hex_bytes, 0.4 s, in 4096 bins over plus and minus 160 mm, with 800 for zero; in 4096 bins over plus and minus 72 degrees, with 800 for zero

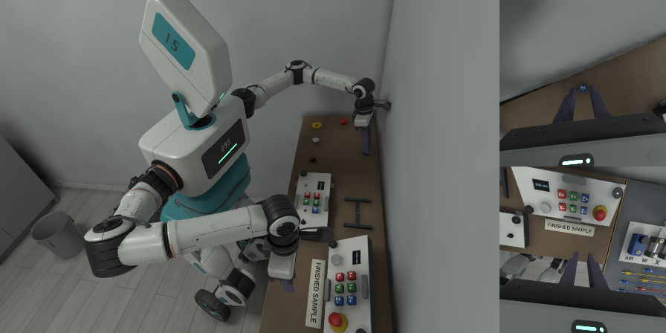R -14 699 346, 0 100 0, -24 0 -97, 23. L 353 825 957, 12 99 -7, -48 0 -88, 33. Base. Camera 868, -11 67 74, 99 16 0

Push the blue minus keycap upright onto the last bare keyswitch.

800800800800800800D1D7DC806933800800800EDE800800800
